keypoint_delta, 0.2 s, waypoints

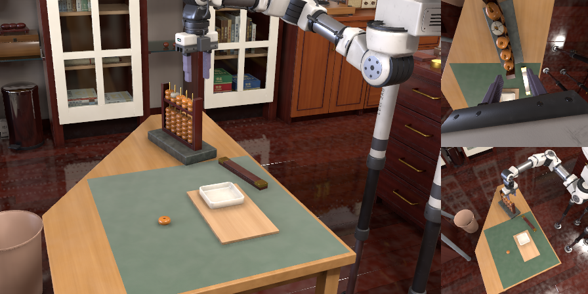R -54 388 1377, 2 100 -1, 82 -1 58, 50. Base. Camera 631, 1 40 92, 100 -3 0

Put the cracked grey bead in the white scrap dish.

R464512535499499502499499502 B500500500
